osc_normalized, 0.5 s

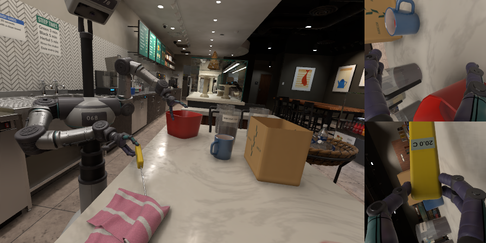R 471 65 935, 86 46 -20, -26 7 -96, 26, tips 0 -18 96, 8 19 96, -8 20 96. L 349 339 1032, 72 21 -66, -60 -29 -74, 83, tips 0 50 96, 8 -49 96, -8 -49 97. Camera 1007 -164 1176, -76 61 -22, 61 79 8

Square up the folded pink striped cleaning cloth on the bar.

[-0.182, 0.116, -0.003, -0.001, -0.011, 0.147, 0.73, 0.000, 0.001, -0.006, 0.000, 0.000, 0.000, 0.000, 0.006, 0.006, 0.000, 0.000, 0.000, 0.000, 0.000, 0.000, -1.00, 0.000, 0.000, 0.000, 0.000, 0.000, 0.000, 0.000, 0.000, 0.000]
